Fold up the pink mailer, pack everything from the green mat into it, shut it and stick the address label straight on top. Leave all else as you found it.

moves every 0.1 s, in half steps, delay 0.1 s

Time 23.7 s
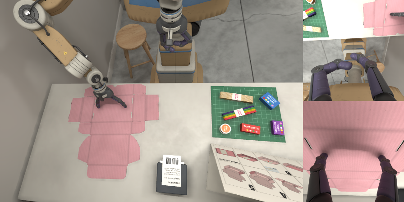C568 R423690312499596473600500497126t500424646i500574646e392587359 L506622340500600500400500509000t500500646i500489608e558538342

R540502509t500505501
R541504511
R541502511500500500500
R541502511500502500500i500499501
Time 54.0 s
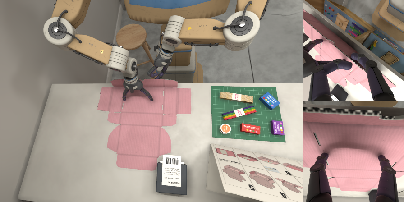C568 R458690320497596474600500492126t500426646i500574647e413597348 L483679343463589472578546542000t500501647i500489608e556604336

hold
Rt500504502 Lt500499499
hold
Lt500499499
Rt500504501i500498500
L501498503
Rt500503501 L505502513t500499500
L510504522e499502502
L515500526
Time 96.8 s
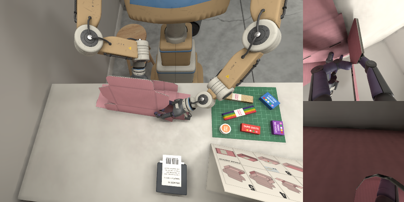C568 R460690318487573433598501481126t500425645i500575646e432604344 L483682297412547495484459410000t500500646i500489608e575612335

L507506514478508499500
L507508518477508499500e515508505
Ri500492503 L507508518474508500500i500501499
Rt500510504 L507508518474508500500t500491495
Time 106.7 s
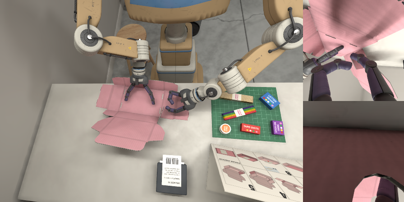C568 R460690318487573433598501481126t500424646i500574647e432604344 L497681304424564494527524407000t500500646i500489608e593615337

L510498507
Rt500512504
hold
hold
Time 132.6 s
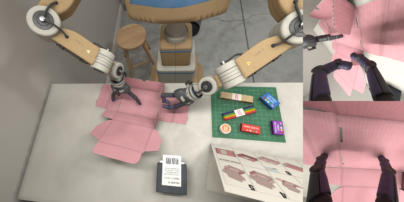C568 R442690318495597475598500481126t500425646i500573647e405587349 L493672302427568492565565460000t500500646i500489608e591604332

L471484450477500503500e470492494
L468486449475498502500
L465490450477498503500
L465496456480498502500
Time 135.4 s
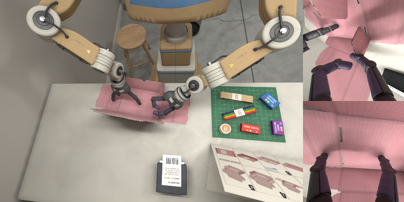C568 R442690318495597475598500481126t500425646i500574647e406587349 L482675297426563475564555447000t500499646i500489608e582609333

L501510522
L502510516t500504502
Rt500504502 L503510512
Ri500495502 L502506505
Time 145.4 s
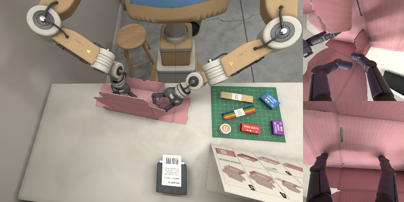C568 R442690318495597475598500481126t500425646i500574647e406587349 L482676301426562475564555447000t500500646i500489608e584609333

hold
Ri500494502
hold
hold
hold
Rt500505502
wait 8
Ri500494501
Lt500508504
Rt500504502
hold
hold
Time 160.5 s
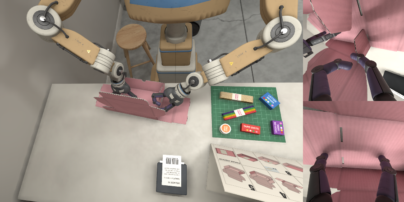C568 R442690318495597475598500481126t500425646i500574647e406587349 L482676301426562475564555447000t500500646i500489608e584609333

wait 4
Rt500505502
hold
hold
L501504498
L502502496
L501500492
L499496487
L497494486t500508503
Ri500493502 L499494487
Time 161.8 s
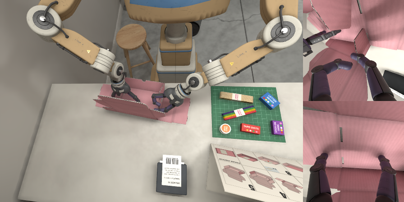C568 R442690318495597475598500481126t500425646i500574647e406587349 L482675300426563475564555447000t500501647i500489608e583609333

L501494494
L501490498t500505501
L502488501t500503501
L499488502t500501500
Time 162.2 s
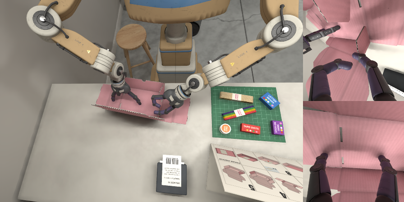C568 R442690318495597475598500481126t500425646i500574646e406587349 L482674298426563475565555447000t500506648i500489608e583608333

hold
Ri500493503 Lt500499499
Lt500499499
Lt500498499
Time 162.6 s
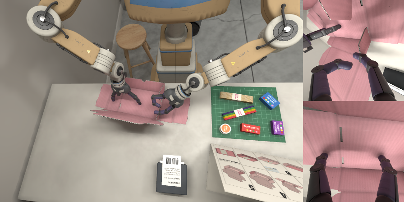C568 R442690318495597475598500481126t500425646i500574646e406587349 L482673298426563475564555447000t500506648i500489608e584607332

hold
Lt500498499
Lt500497499
L508492501499500502500t500497499
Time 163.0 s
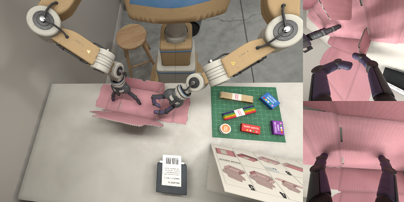C568 R442690318495597475598500481126t500425646i500574647e406587349 L482673298426563475564555447000t500504647i500489608e584607332

L521482502500500504500t500496499
L530480500508498506500
L534484497520494509500t500499500
L535492495528490510500
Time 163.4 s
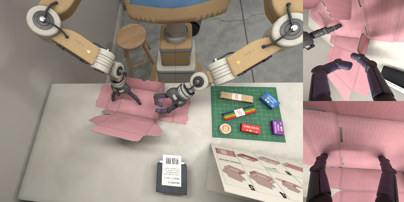C568 R442690318495597475598500481126t500425646i500574647e406587349 L486670298425562476564557448000t500500646i500489608e588606332

L537498494532490512500
L543502497535490511500
L545502498533490510500
L542502499533488510500
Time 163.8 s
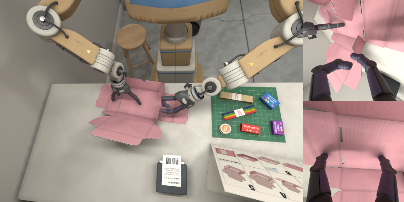C568 R442690318495597475598500481126t500425646i500574647e406587349 L494669297422560484562571467000t500500646i500489608e595607333

L537504496532488512500
L526504500533490510500
L519508506534488506500
L509508510533488505500
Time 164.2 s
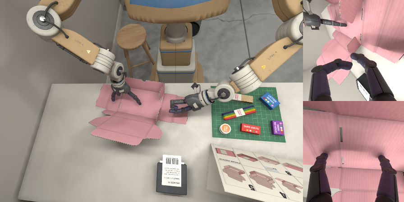C568 R442690318495597475598500481126t500425646i500574647e405587349 L501670296418557491558581490000t500500646i500489608e599609335

L506510511533488504500
L502512512533488504500
L501512513533488504500e489506500
L501512513533486504500
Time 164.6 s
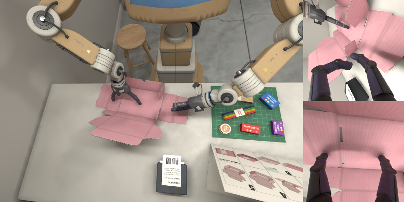C568 R442690318495597475598500481126t500425646i500574647e405587349 L503673298417556497555582514000t500500646i500489608e599611336

L502510510533488504500
L502510512533488504500
L502510512531488505500
L501510513533486505500
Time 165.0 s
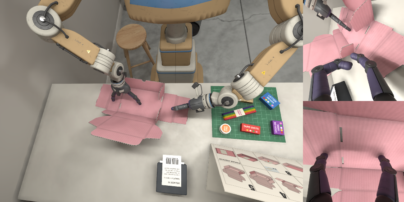C568 R442690318495597475598500481126t500425646i500574647e405587349 L503675300416554503551577538000t500500646i500489608e597613337

L501512513533488504500
L501512513533488504500
L499512513531488503500
L497510512532488501500
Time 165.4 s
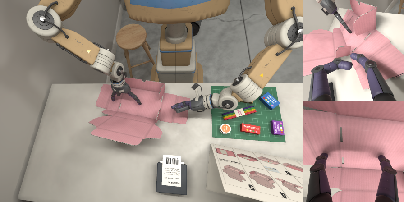C568 R442690318495597475598500481126t500425646i500574647e405587349 L504678302414550507544567560000t500500646i500489608e595616338

L493510510534488497500
L492510508535488495500
L490510509535488495500
L491510507533488495500
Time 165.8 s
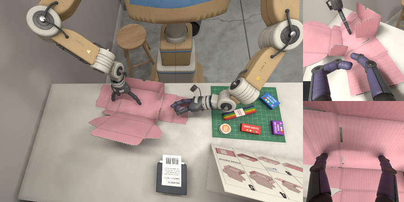C568 R442690318495597475598500481126t500425646i500574647e405587349 L503681304413548512538550578000t500500646i500489608e590617338

L491510507533488495500
L490510509533490495500
L489510510533490495500
Rt500506502 L487510510533488495500
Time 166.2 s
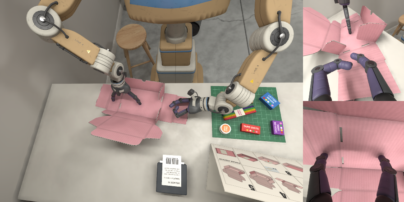C568 R442690318495597475598500481126t500425646i500574647e405587349 L501683305414548516533529590000t500500646i500489608e583617338

L490510509535488495500
L490508509529490498500
L492504508521492496500
L495502507514494497500
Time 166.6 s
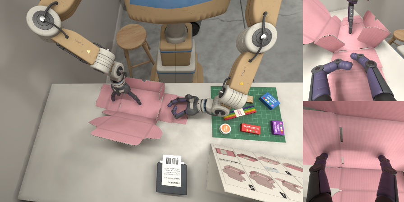C568 R442690318495597475598500481126t500425646i500574647e406587349 L499686306413546521526506596000t500500646i500489608e571617338

L498500504
hold
hold
hold
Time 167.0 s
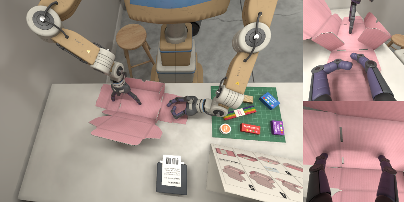C568 R442690318495597475598500481126t500425646i500574647e406587349 L498687307413545521524500597000t500500646i500489608e569617339

hold
Ri500492503
L501494503
hold
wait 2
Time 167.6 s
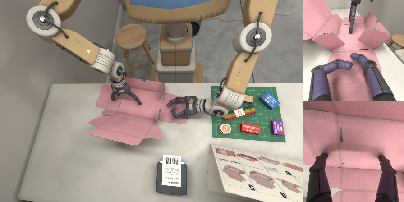C568 R442690318495597475598500481126t500425646i500574647e406587349 L498686307413545521524500597000t500500646i500489608e569617339

Lt500507502i500497506
Rt500507503 Lt500533507i500480525
Lt500565501i500443533
L500498504t500581484i500423517
Lt500561479i500433497
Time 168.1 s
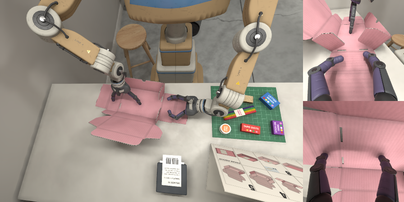C568 R442690318495597475598500481126t500425646i500574647e406587349 L498686307413545521524500597078t500549652i500454641e569617339

Lt500533482i500462488
Lt500517487i500482489
hold
Lt500505496i500496497
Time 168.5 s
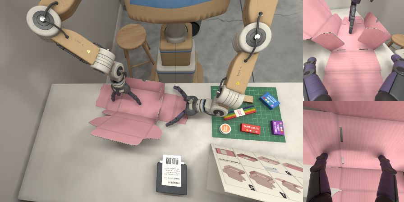C568 R442690318495597475598500481126t500425646i500574647e406587349 L498687307413545521524500597126t500599628i500400630e569617339

hold
Ri500491503 L496498505
L489500506
Rt500506502 L479506508
L473510508
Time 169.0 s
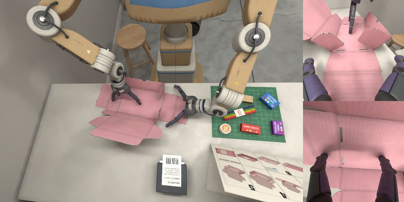C568 R442690318495597475598500481126t500425646i500574647e406587349 L497687307413545521524500597126t500602626i500398629e568617339

L467512510
L466512507
L466510509
L466506509
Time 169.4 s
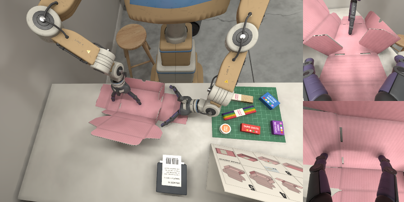C568 R442690318495597475598500481126t500425646i500574646e406587349 L491690308414545522524499597126t500602626i500398629e562619342

L472504510e493514516
L478500510e508512508
L490498509
hold
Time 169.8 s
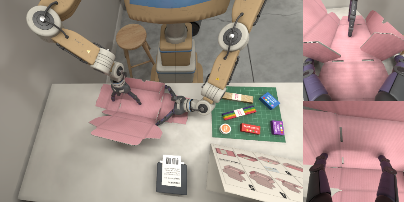C568 R442690318495597475598500481126t500425646i500574646e406587349 L485691310414546522524499597126t500602626i500398629e559622345

hold
Rt500507503
hold
L499496502
L495496502
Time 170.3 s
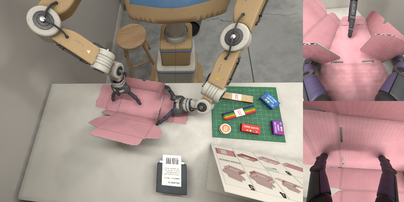C568 R442690318495597475598500481126t500425646i500574646e406587349 L484691310413545521524500597126t500602626i500397628e561622345

L492494503
L494488504e512490488
L498482505
L498478504
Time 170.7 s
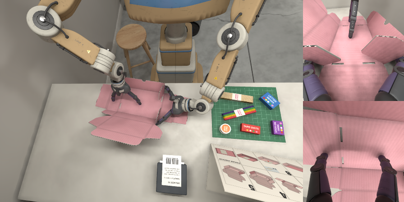C568 R442690318495597475598500481126t500425646i500574646e406587349 L483691310413545521523500597126t500602626i500397628e560622345

Ri500491504 L498476504
L499476502
Rt500506502 L500476504
L501476503
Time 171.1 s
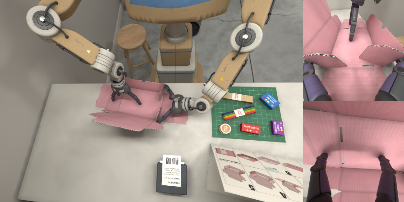C568 R442690318495597475598500481126t500425646i500574647e406587349 L483687310413545521523500597126t500602626i500397628e567618340

L501478503
Ri500491503 L501482503i500501501
L500488504
Lt500499500
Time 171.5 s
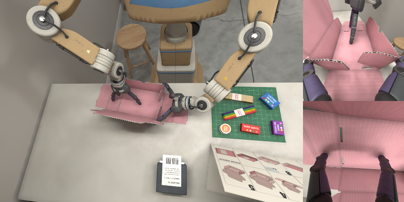C568 R442690318495597475598500481126t500425646i500574647e405587349 L483683310413545521523500597126t500602626i500397628e571615337

hold
Ri500491502
Li500502502
Lt500498502i500504503
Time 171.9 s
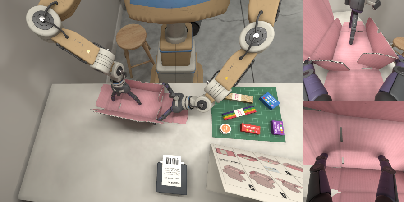C568 R442690318495597475598500481126t500424646i500574647e405587349 L483683310413545521523500597126t500601627i500397628e572615337

Lt500495504i500508506
L501498503
Lt500496503
L503498503t500497502i500505504
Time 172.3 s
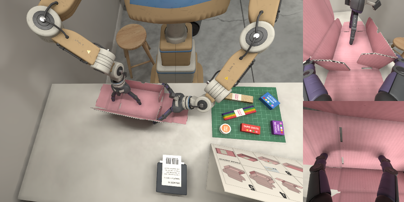C568 R442690318495597475598500481126t500424646i500574646e406587349 L483683310413545521523500597126t500597629i500400630e572615337

Ri500491504 Li500505504
hold
Rt500507502 L501500503t500499501
hold
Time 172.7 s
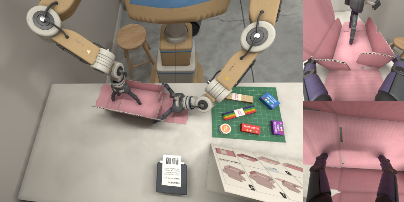C568 R442690318495597475598500481126t500424646i500574646e406587349 L484683310413545521523500597126t500595631i500402632e573615337

L500498504
Rt500507503 Lt500499501
Lt500498501i500505503
hold
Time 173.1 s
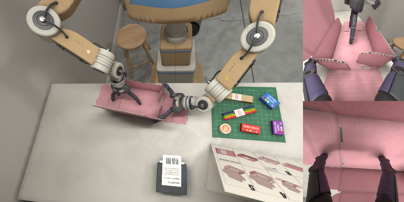C568 R442690318495597475598500481126t500425645i500574647e405587349 L484683310413545521523500597126t500595631i500403632e573615337

Lt500498501
Ri500490504 Lt500498502i500505503
Lt500497503i500506504
Lt500496503i500508505
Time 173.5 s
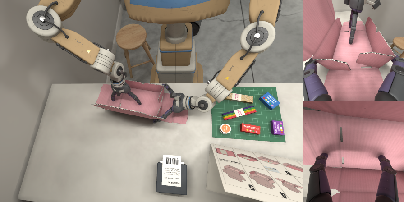C568 R442690318495597475598500481126t500425646i500574647e406587349 L484683310413545521523500597126t500593632i500405633e573615337

Ri500490503 Lt500494504i500509506
Lt500494504i500511506
Lt500494504i500511506
Rt500508503 Lt500491506i500515507
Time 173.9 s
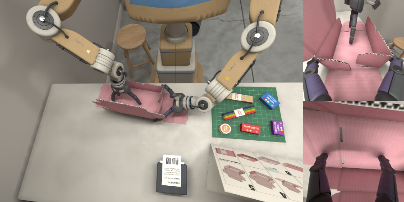C568 R442690318495597475598500481126t500424646i500574647e405587349 L484683310413545521523500597126t500589636i500409636e573615337

Lt500491505i500514506
Lt500491505i500514506
Lt500492504i500515506
Lt500493503i500516506
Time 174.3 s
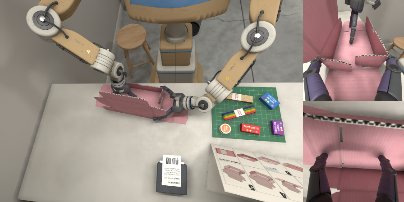C568 R442690318495597475598500481126t500425646i500574647e405587349 L484683310413545521523500597126t500581641i500417640e573615337

Lt500492504i500518507
Lt500490504i500520508
Lt500489505i500522508
Lt500487505i500524508
Lt500486506i500527509
L498500505t500485506i500529509
L498504505t500484506i500530509
L497506507t500483506i500532509
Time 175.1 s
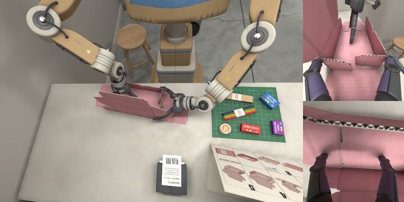C568 R442690318495597475598500482126t500425646i500574647e405587349 L484683309413545521524500597126t500580642i500420641e573614337

Lt500482506i500533509
L497508507t500481506i500535509
Lt500480506i500537509
Li500538509
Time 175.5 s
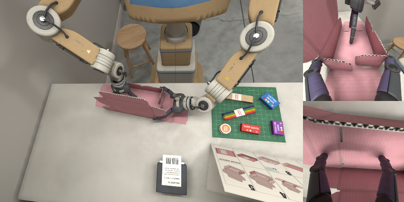C568 R442690318495597475598500481126t500425646i500574647e405587349 L484683309413545521524500597126t500579642i500420641e572615337

Lt500479507i500539509
hold
hold
Rt500509503 L499508508
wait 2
R492500508502504501500
R484486506500506500500
R474474504496504494500
R465466505493500486500t500499500i500499501
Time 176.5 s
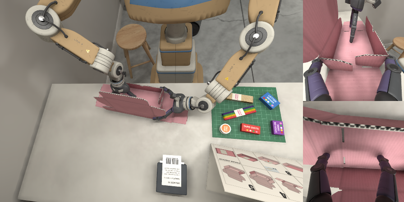C568 R440689318494597476598501479121t500431648i500569648e405586350 L484683309413545521524500597126t500580642i500421641e572615337

R456466507492496479500t500494498i500506498 Li500540509
R450470511491494476500t500493497i500508497
R444472508489492476500e411502599
R439476504488490473500t500498499
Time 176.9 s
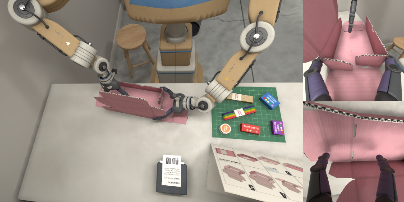C568 R432683319507595470597487481126t500428647i500570648e389583362 L484683309413545521524500597126t500580642i500421641e572615337

R438480501488490473500
R442482499487490475500
R444486498487490475500
R448490495485492474500
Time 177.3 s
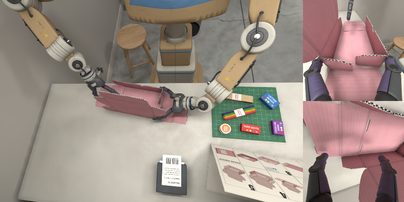C568 R420679319525590464595469490126t500426646i500574647e376584381 L484683309413545521524500597126t500580642i500421641e573615337

R450490494485492474500
R452490494486492477500
R455490493488492482500
R465494496492494488500
